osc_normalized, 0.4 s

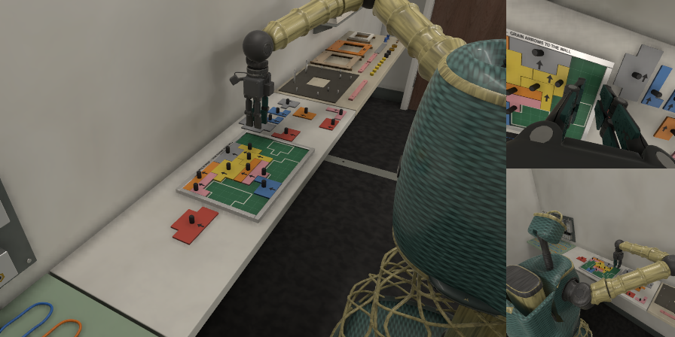R 637 -196 80, 0 1 -100, -12 -99 -1, 28. Camera 242 836 657, 30 -76 -57, -93 -37 1

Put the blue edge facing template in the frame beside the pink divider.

[0.087, -0.578, -0.015, 0.000, 0.000, 0.000, 0.51]
